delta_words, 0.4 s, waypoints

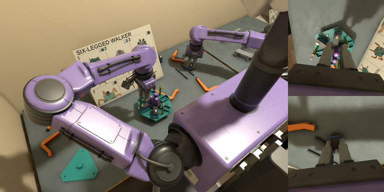R 272 711 839, 0 100 0, 98 0 -21, 19. L -10 591 497, 0 100 0, -54 0 84, 24. Base. Camera 745, -1 77 64, 100 2 0

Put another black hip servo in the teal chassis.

R left 1 up 14 near 2 close 10 L left 12 up 9 tipaway 0 open 22 B500500500
